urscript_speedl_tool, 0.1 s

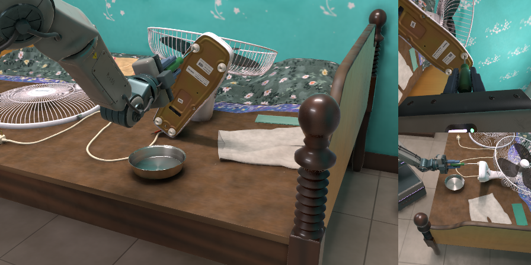R -68 248 1006, 42 -15 90, -29 -96 -3, 23. Camera 1007, -1 39 92, 100 2 0

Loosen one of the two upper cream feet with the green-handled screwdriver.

speedl(in_tool([-0.004, -0.004, 0.001, 0.01, 0.05, -2.16]), a=5)
rq_move(255)
